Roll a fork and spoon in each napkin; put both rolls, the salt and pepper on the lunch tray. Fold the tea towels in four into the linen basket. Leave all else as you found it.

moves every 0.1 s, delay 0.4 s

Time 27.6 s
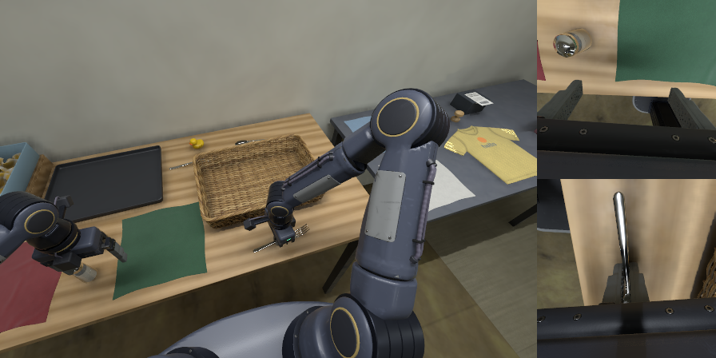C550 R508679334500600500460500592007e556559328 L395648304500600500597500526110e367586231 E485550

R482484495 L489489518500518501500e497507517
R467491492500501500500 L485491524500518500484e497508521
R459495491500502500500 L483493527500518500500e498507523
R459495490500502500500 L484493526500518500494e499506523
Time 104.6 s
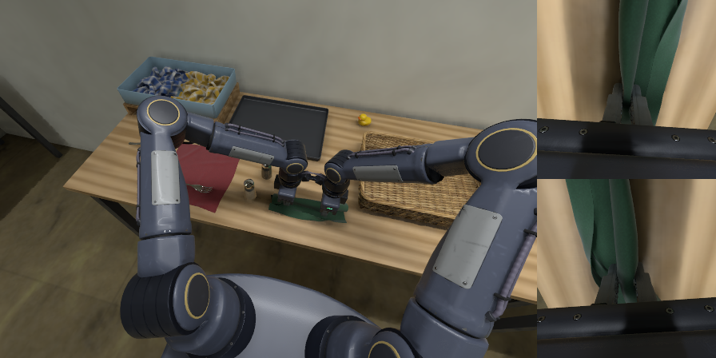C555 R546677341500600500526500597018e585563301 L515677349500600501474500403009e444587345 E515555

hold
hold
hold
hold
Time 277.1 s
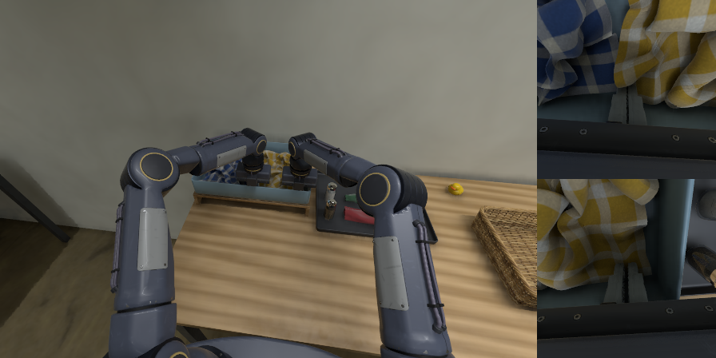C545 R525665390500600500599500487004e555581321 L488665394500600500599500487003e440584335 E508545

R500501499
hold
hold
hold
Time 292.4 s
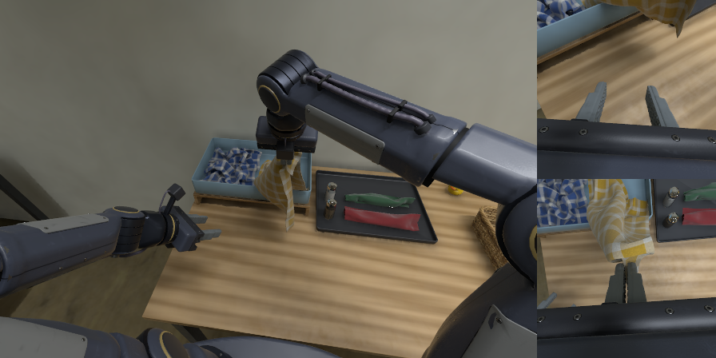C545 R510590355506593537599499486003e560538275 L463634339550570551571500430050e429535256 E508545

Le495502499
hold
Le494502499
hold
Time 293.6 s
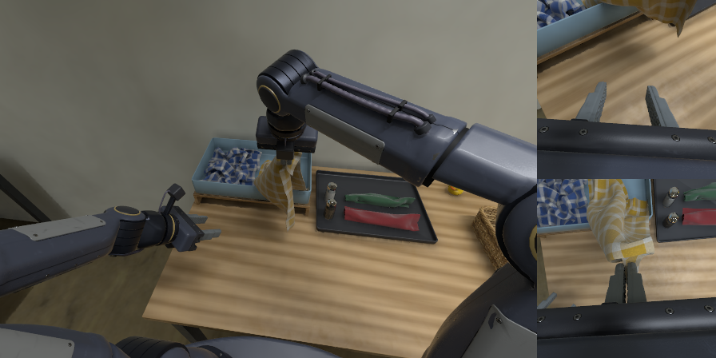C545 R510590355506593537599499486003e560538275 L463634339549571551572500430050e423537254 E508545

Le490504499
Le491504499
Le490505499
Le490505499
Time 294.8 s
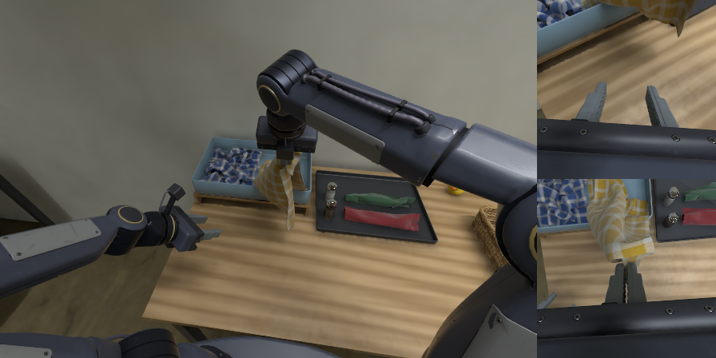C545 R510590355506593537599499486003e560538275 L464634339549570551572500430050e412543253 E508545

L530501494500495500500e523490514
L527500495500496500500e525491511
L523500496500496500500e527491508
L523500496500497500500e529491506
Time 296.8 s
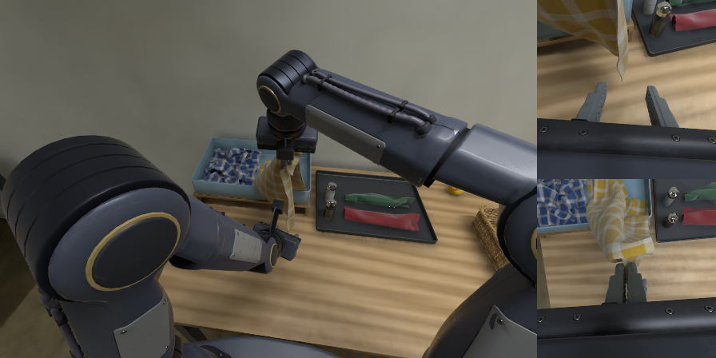C545 R510590354506593537599499486003e560538275 L513646341532571563589500454050e470535276 E508545

L498499499
hold
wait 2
L503506504
L505512509
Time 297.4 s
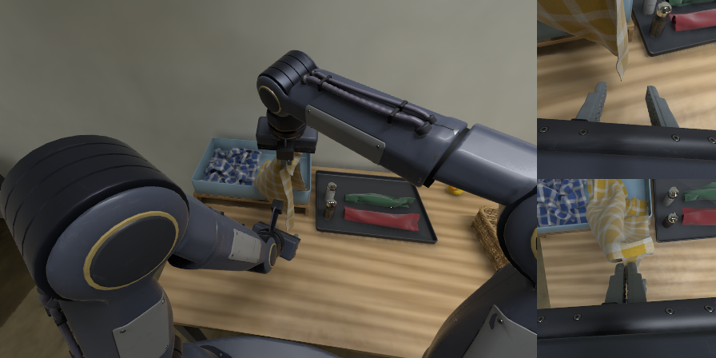C545 R510590355506593537599499486003e560538275 L512646341532571563589500454050e470535276 E508545

L506515512
L506514512
L506514511
L505513511
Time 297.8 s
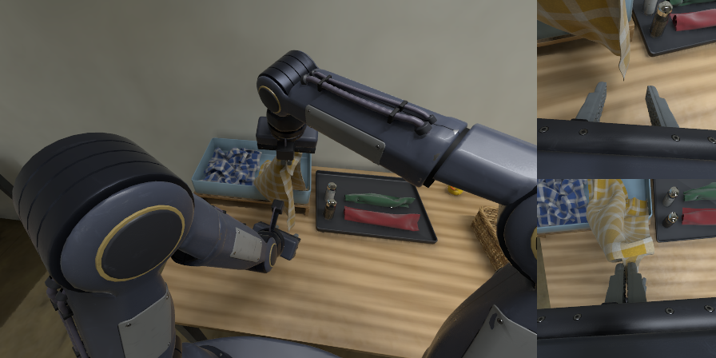C545 R510590355506593537599499486003e560538275 L513648343532571563589500454050e471536277 E508545

L505513512
L505513511
L504508506
hold
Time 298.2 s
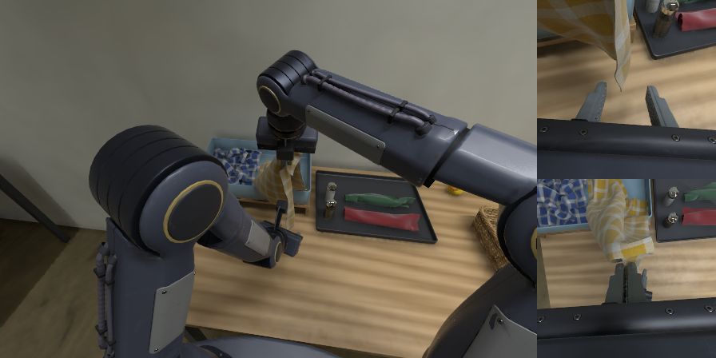C545 R510590354506593537599499486003e560538275 L515654348532571563589500454050e476540287 E508545

hold
L499499499
hold
L500499499500500500460
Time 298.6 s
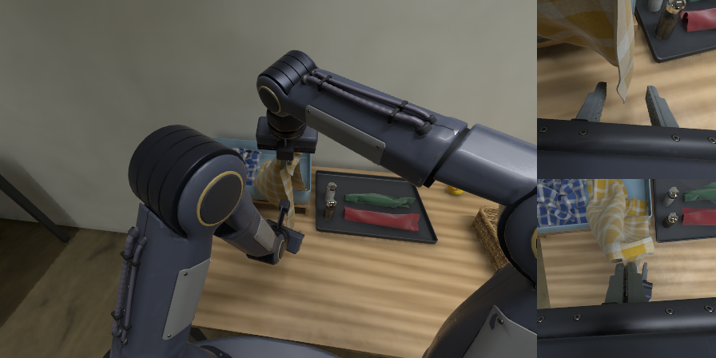C545 R510590354506593537599499486003e560538275 L517659352532571563589500454050e480544293 E508545

L500499499500500500460
L500499499500500500460
hold
L499499499500500500460
L499500499500500500472
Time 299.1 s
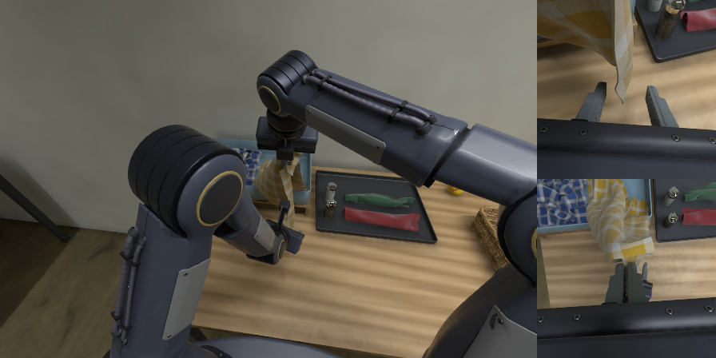C545 R510590354506593537599499486003e560538275 L517658352532571563589500454050e479544293 E508545

hold
hold
hold
L500499499
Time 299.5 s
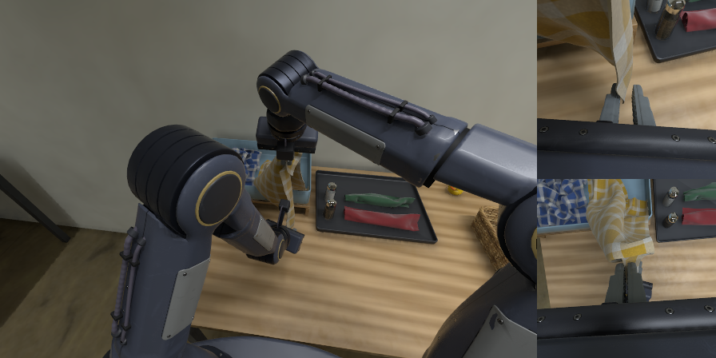C545 R510590354506593537599499486003e560538275 L517658352532571563589500454009e479544293 E508545

hold
hold
hold
hold
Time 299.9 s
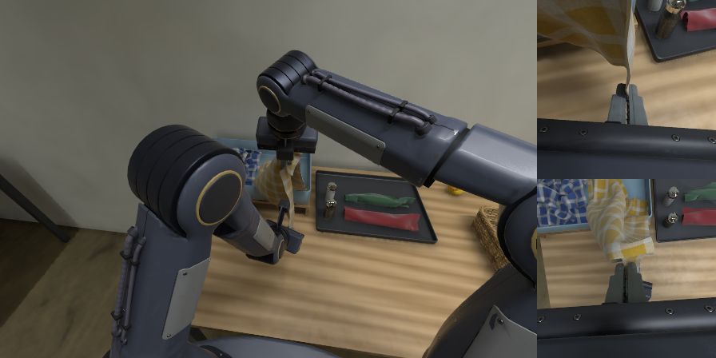C545 R510590354506593537599499486003e560538275 L517658352532571563589500454002e479544293 E508545

L498498500
L490495500500499500500
L481491500499498500500
L477489500499498501500
L477489500498498501500
L477489501498498501500
L477490501498497501500
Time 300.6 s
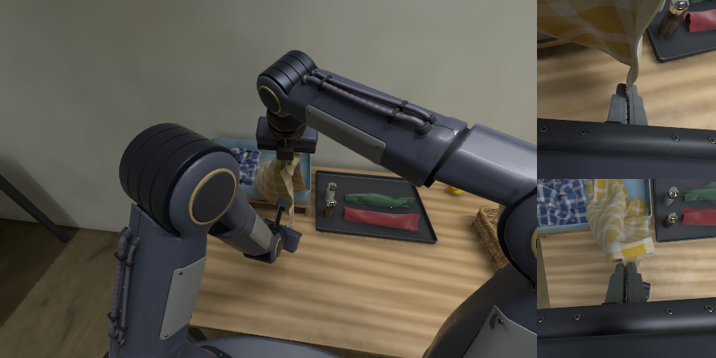C545 R510590354506593537599499486003e559538275 L514657352532571563589500455002e478543293 E508545

L476490501499497501500
L477489501499497501500
R501498498 L477486502499498501500
R501497497 L478484502498497501500
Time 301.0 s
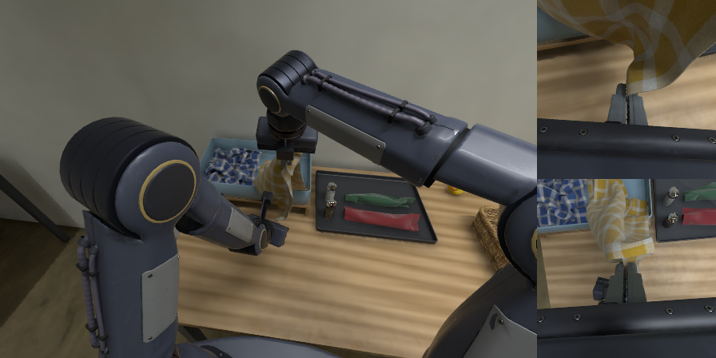C545 R510590354506593537599499486003e560538275 L505653353529573562590500457002e469539290 E508545

R502496497 L477482502498497501500
R502496497 L477482502498497501500
R502496497 L477482502498497501500
R502496497 L477481502499497501500
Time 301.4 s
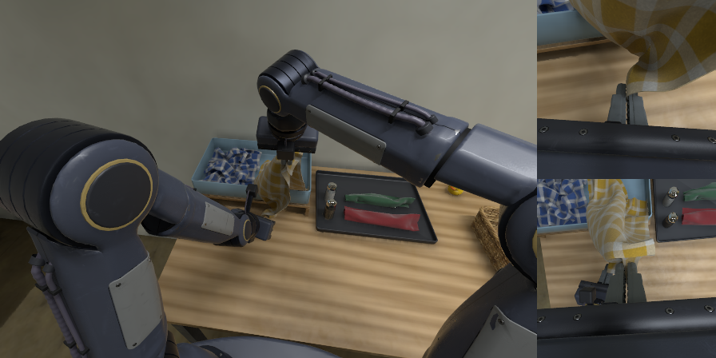C545 R511590354506593537599499486003e560537275 L493647354525575561592500461002e458535283 E508545

R502496497 L477482502499497501500
R502496497 L478483502498497501500
R503496497 L477482503498496501500
R503496497 L478482502499497501500
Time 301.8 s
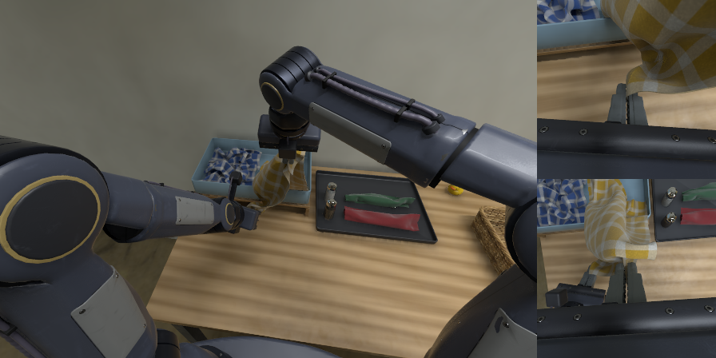C545 R511589354506593537599499487003e560537274 L485640355523577560594500465002e454533276 E508545

R503495496501500500500 L481478501499497500500
R502494496502500500500 L485475500498497500500
R503494496502500500500 L488473500498497501500
R504494496502500500500 L488474500499497501500
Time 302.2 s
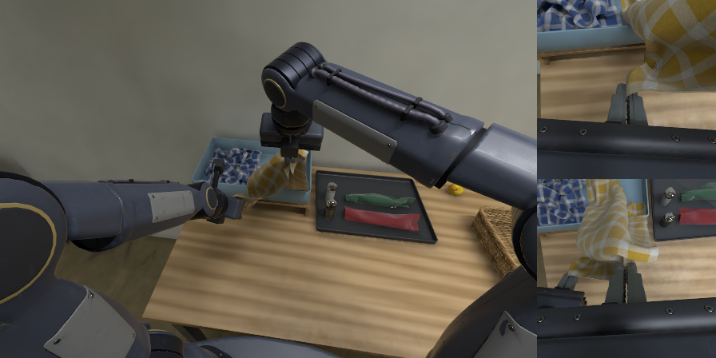C545 R512587353506593537599499486003e561537273 L474632357519579559595500469002e449532266 E508545

R504493496502501500500 L488474500499497501500
R503493496502501500500 L488475500498498501500
R503494496502501500500 L487473500498498501500
R503494496502500500500 L487474500498497501500
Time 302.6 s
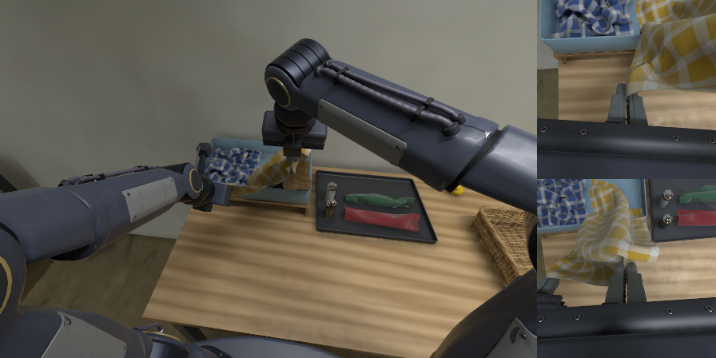C545 R514585352506592539599499487003e563536271 L468621357516580557596500473002e449532258 E508545

R503493496502500500500 L487475500498497501500
R504493496502500500500 L488475500
R503494495502501500500 L491472499498498500500
R502494494502501500500 L495469498498497500500
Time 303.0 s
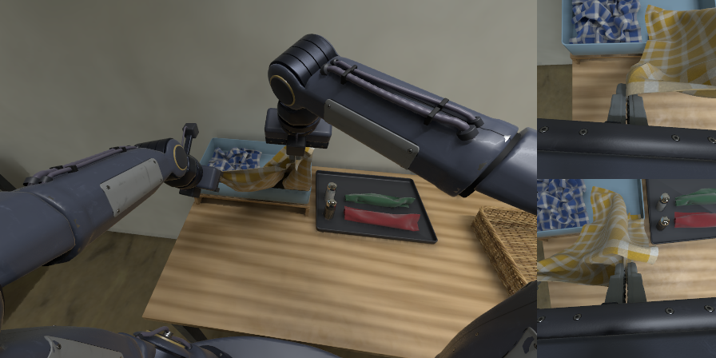C545 R515583351506591541599500485003e564536269 L463611357514582556597500475002e450532253 E508545

R503493494503501499500 L497468497498498501500
R503493494 L497468496498498501500
R502494494502500500500 L496468496498498501500
R502493494503500500500 L497468497498498500500
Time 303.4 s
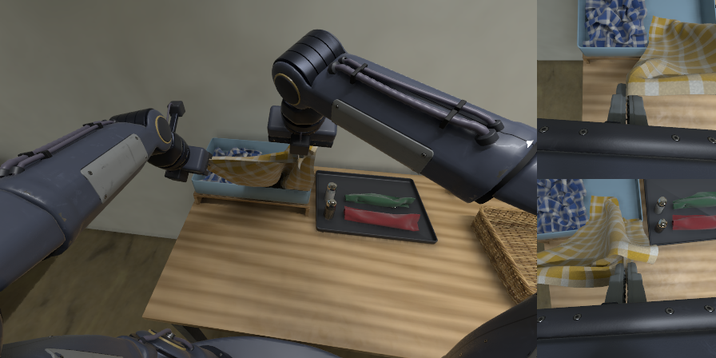C545 R516580349507589544599500485003e565535266 L458598358511584553598500479002e454532249 E508545

R503493494503501499500 L497469497498498500500
R503494494502501499500 L496470498498498500500
L496481498
R504499498 L496492499
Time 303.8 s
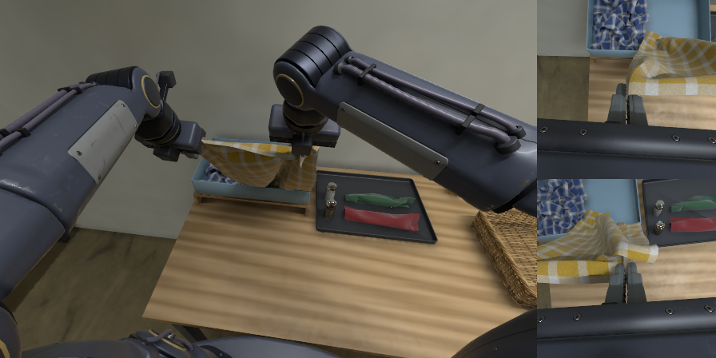C545 R516577347507588548599501484003e567535263 L457584356509585551598500481002e457532248 E508545

L497498500500499500500
hold
hold
hold
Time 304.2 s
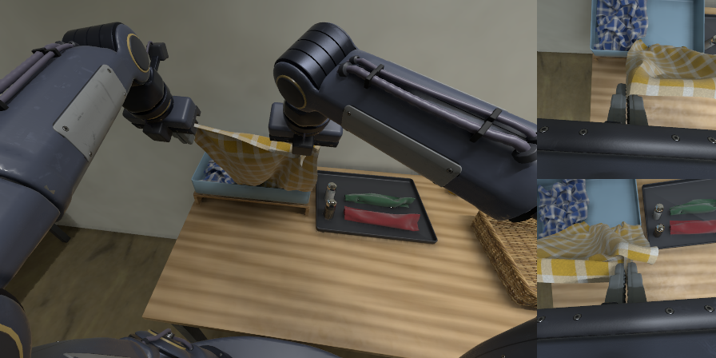C545 R516576346507587550599501484003e567535262 L457576356509587549598500482002e457532249 E508545

hold
hold
hold
hold
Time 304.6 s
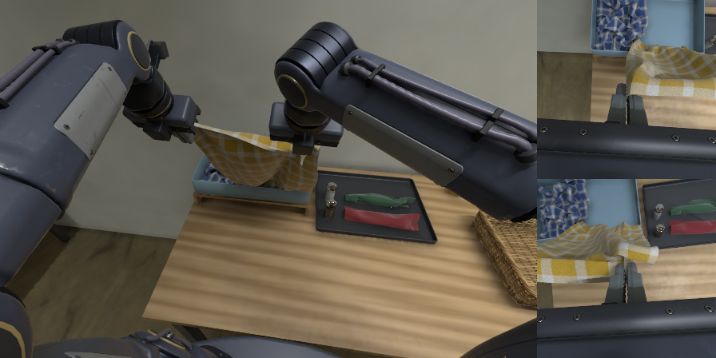C545 R516576346507587550599501484003e567535262 L457576356508587549598500482002e457532249 E508545

hold
R501507498 L501500499
R499513499 L506500498
R497515499 L508499498
R496516500 L510499498
R495520500501499499500 L512499497
R495524500502498499500 L513499497
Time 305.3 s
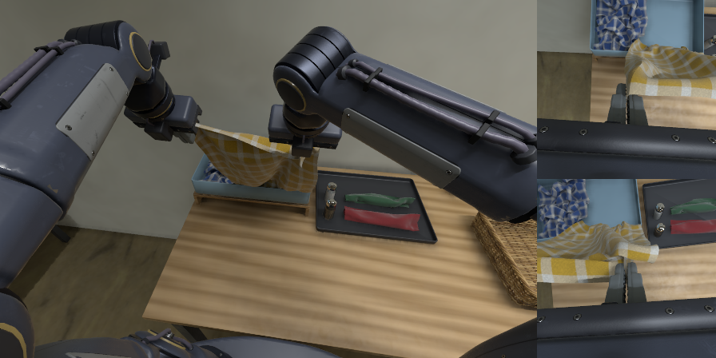C545 R516577346507587549599501484003e567535262 L458576356508587549598500482002e458532249 E508545

R495526500502498500500 L514498497
R494526500502498500500 L513498498
R494525500503498500500 L513498498
R494526500503497500500 L513498498
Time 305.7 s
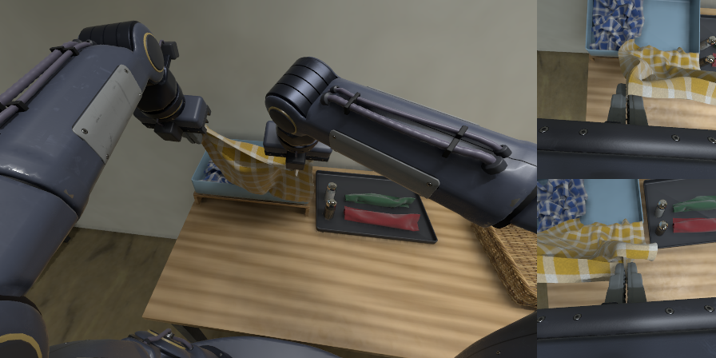C545 R514587346508586550599500485003e566535263 L463576355508587549599500483002e461532248 E508545

R494526501503497500500 L513498498
R495526501502498499500 L512499498
R494526501502498499500 L513499498
R494526501502497500500e496503510 L513498497
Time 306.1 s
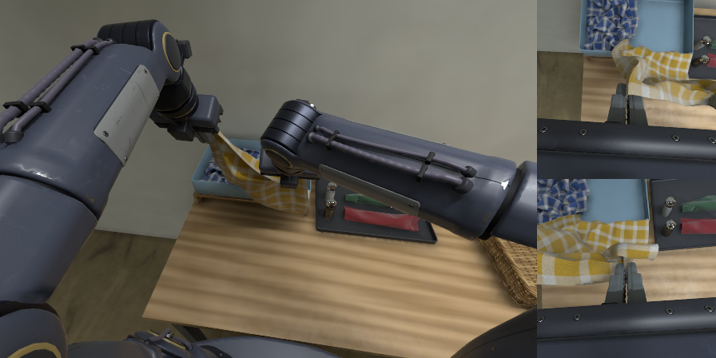C545 R512597347507584553599500488003e566535264 L468575355508587549599500483002e463533248 E508545

R491522501503497500500 L514497497
R488518502503498500500 L514496498
R485517503503497500500 L513496498
R485517502502497499500 L513496498
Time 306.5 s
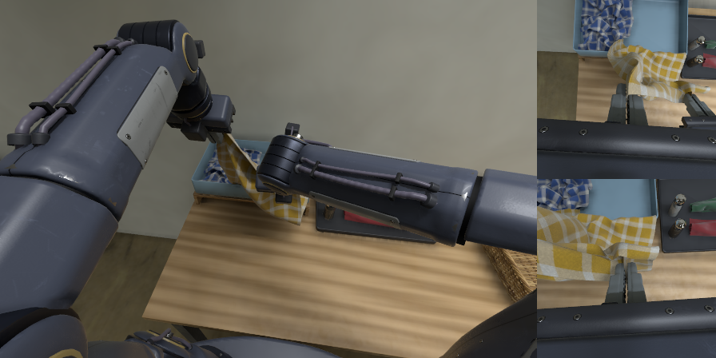C545 R509608348505582556600500491003e563535267 L474575354508587549599500483002e465533248 E508545

R486517502503497499500 L514496497
R487517503503497499500 L514496497
R485517503503497500500 L514496497
R486516503502498500500 L513496498
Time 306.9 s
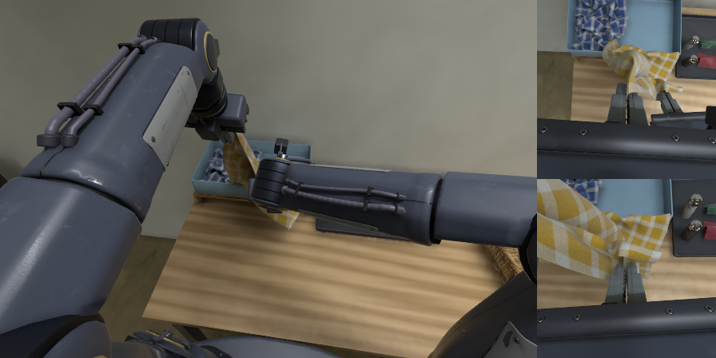C545 R503616350502580560600501496003e560536271 L480575354508587549599501483002e468533248 E508545

R492511501501499499500 L509496499
hold
hold
hold
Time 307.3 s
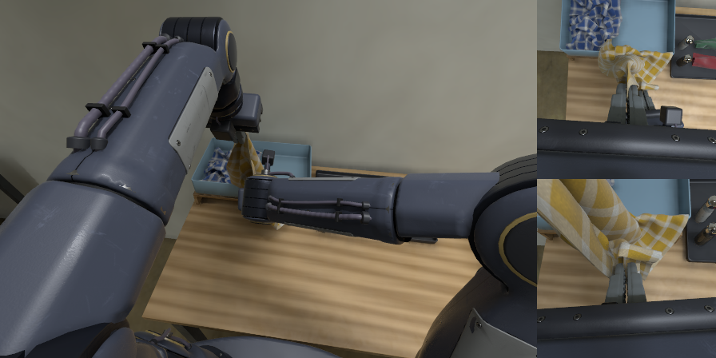C545 R497622352499577564600501500003e553537275 L486574353508587548599501483002e471534248 E508545

hold
hold
hold
R501504498499500499537
hold
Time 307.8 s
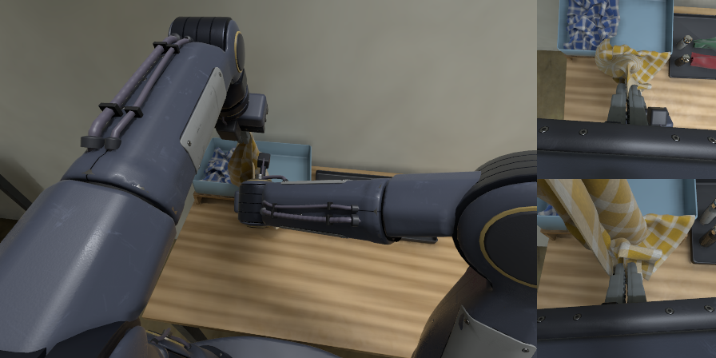C545 R495623352499576565600501501003e551538276 L487574353508587548599501483002e473534248 E508545

hold
hold
hold
hold
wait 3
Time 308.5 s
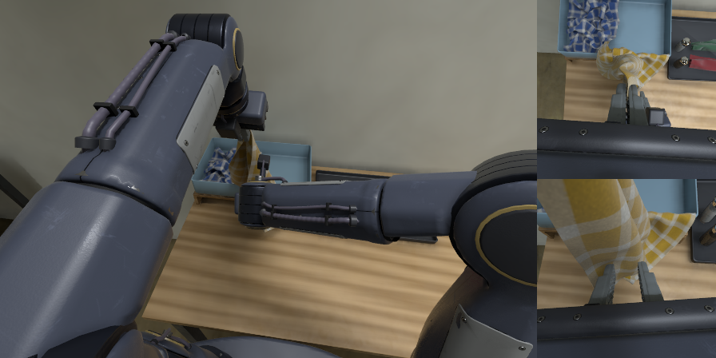C545 R495624352500577564600500501035e551538277 L487573353508586550599500483002e472534247 E508545

hold
hold
hold
R501499498500500500503
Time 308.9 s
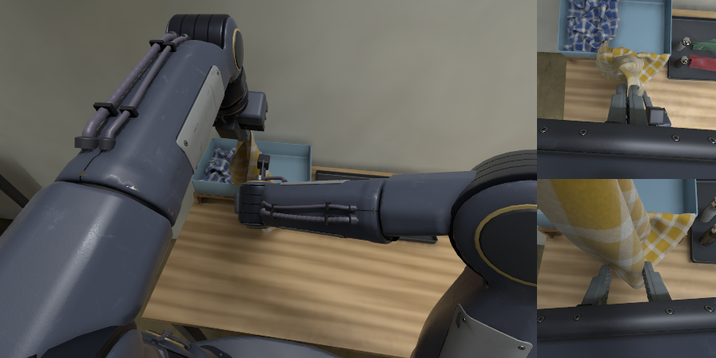C545 R495624352500577564600500501040e551538277 L487573353508587549599500483002e472534247 E508545

R506495492501499500500
R510492486501498500505
R512490482501498500500
R513490482501498500503
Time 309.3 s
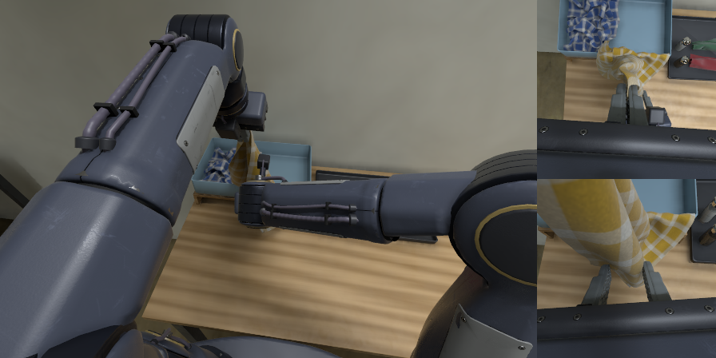C545 R495624352500577564600500501040e551538277 L487573353508587549599500483002e472534247 E508545

R512490482501497500500
R512490482501497500500
R512490482501498500500
R512491482501498500500 L500499498
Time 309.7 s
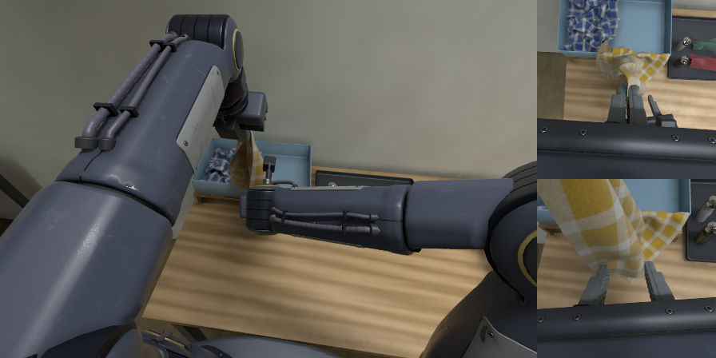C545 R499622347498576565600500503045e555536272 L487573353508587549599500483002e472534247 E508545

R511500484501496500500
R511509487502494500505
R512514489502494500500
R511514489502494500500
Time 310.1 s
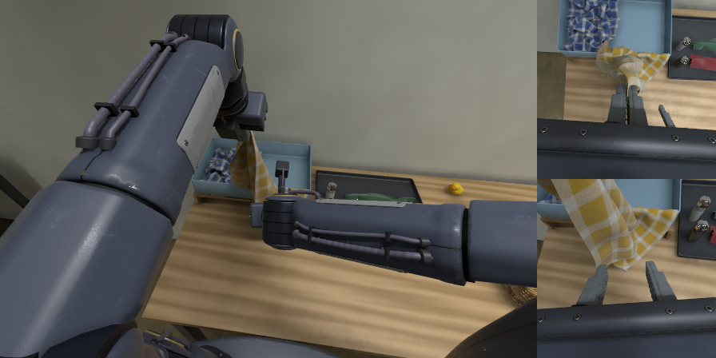C545 R504618340496575566600500507048e563534263 L487573353508587549599500483002e472534248 E508545

R511513488502494500500
R512513488502494501505
R512514488501493501497
R510512489501494500500
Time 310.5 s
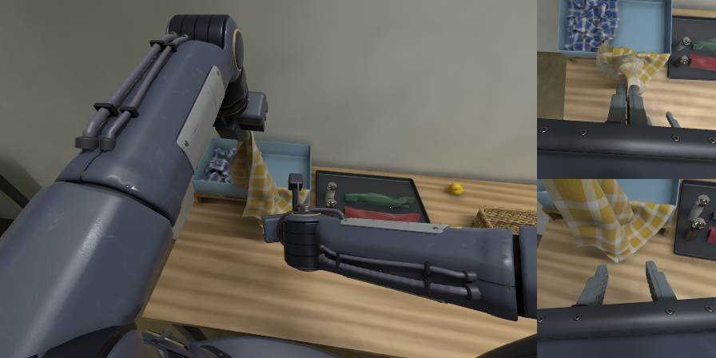C545 R510621334490573568599500515048e569534257 L487573353508587549599500483002e472534248 E508545

R506508492
R502503496501499500500
hold
hold
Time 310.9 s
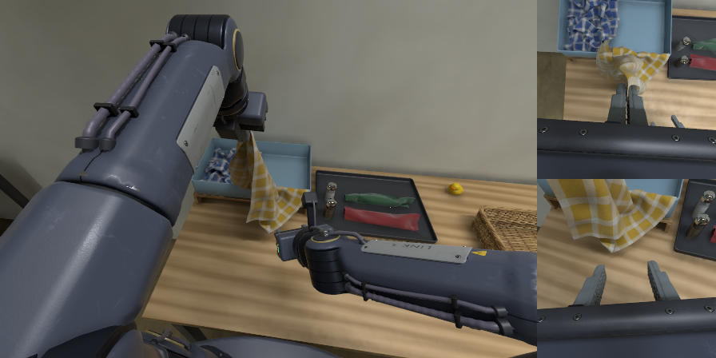C545 R515627329483571568597500525053e573534253 L487573353508587549599500483002e472534248 E508545

hold
hold
hold
hold
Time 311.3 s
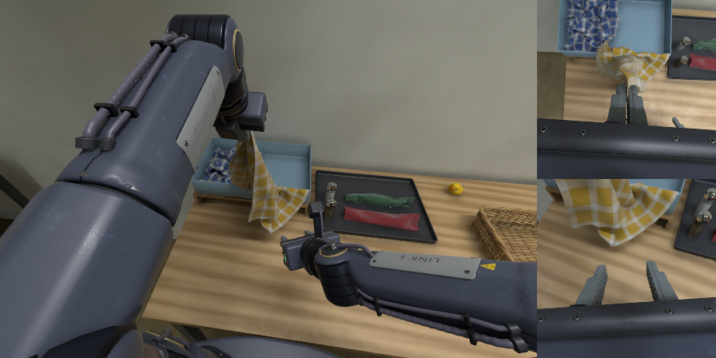C545 R516628328481570569596500527050e573534253 L487573353508587549599500483002e472534248 E508545

R499499500
hold
hold
hold
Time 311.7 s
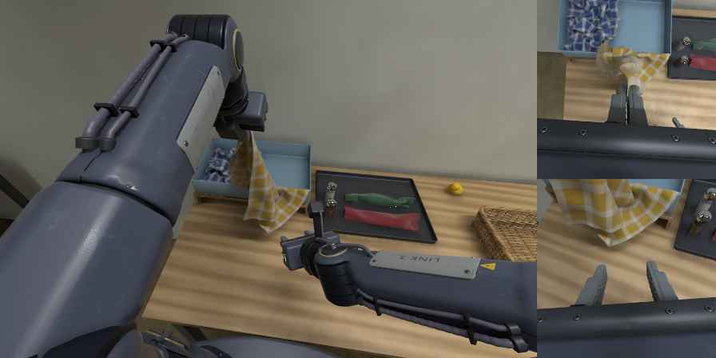C545 R516628328481570569596500526050e573534253 L487573353508587549599500483002e472534248 E508545

hold
hold
hold
hold
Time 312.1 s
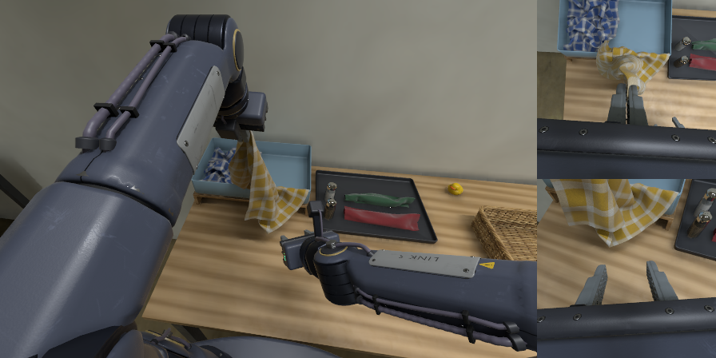C545 R516628328481570568596500526050e573534253 L487573353508587549599500483002e472534248 E508545

hold
hold
hold
hold
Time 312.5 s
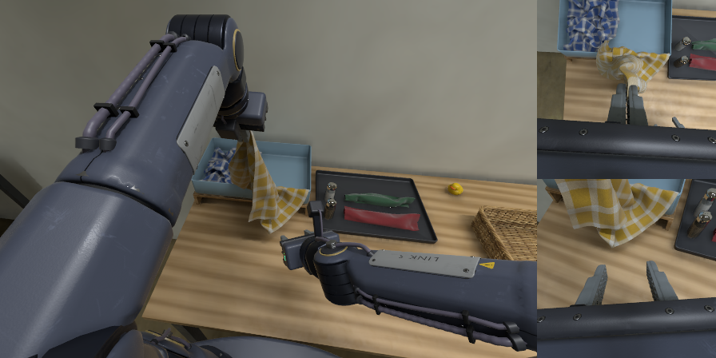C545 R516628328481570569596500526050e573534253 L487573353508587549599500483002e472534248 E508545

hold
hold
hold
hold
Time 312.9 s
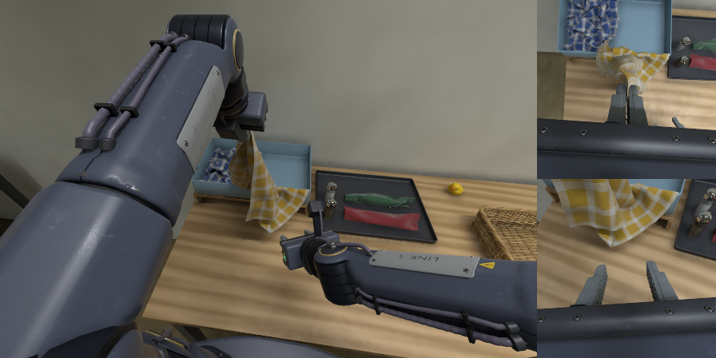C545 R516628328481570569596500526050e573534253 L487573353508587549599500483002e472534248 E508545

L501499498499493497500
L502498497498486494500
L503498496498484493500
L503498495497484492500
L503498496497483492500
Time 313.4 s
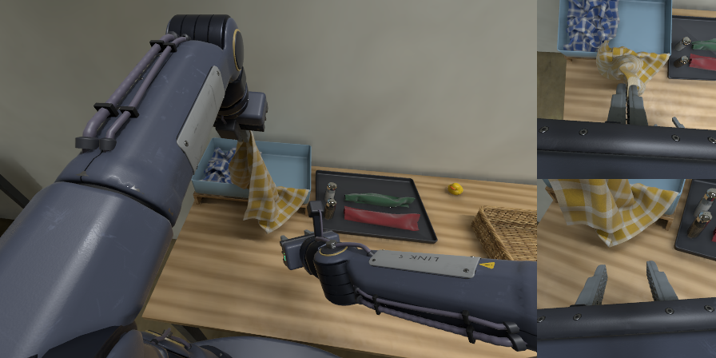C545 R516628328481570569596500526050e573534253 L487573353508587549599500483002e472534248 E508545

L503498496497483492500
L504499496498484492500
L504499496498484492500
L503498496497484493500
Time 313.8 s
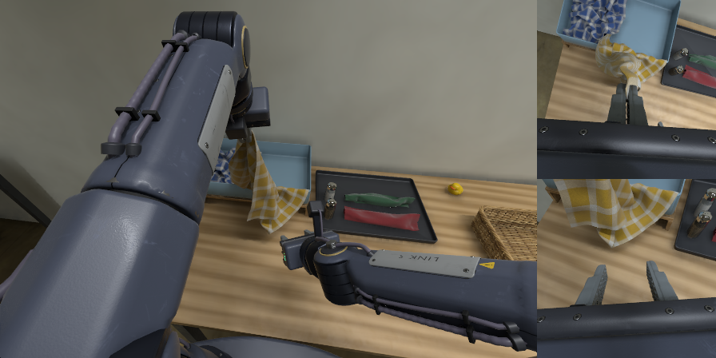C545 R516628328481570569596500526050e573534253 L489573352506588547599489508002e479536248 E508545

L502498496497484493500
L503498496497484492500
L503498496498484492500
L503498496498484492500
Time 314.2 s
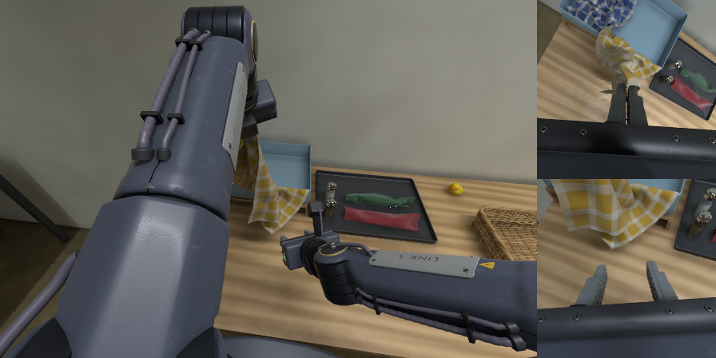C545 R516628328481570569596500526050e573534253 L490572351505589545592478532002e485538248 E508545

L503498496497484493500
L503498496497484493500
L504499497497484492500
L503499496498484492500
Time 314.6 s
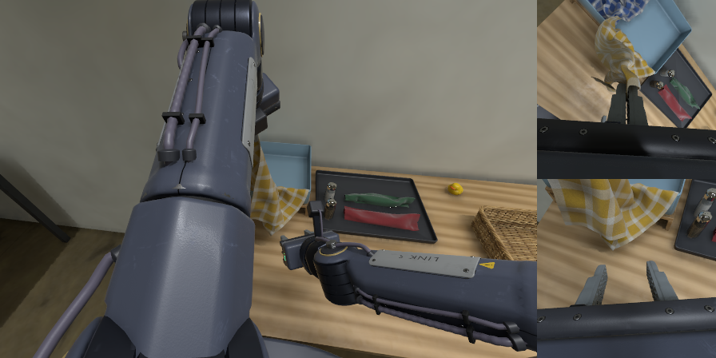C545 R516628328481570569596500526050e573534253 L492572350504590543579471554002e489540249 E508545

L503498496498483492500
L503498496497483492500
L503498496497484492500
L503499496497484493500
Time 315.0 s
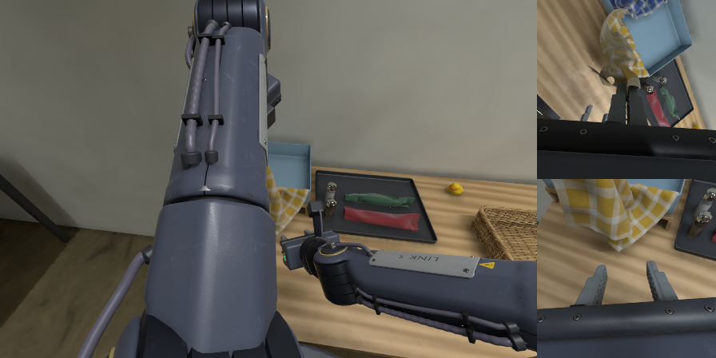C545 R516628328481570569596500526050e573534253 L493571349505592540560465572002e493542250 E508545

L503498496498485493500e510506504
L502499497499490495500e508504503
hold
hold
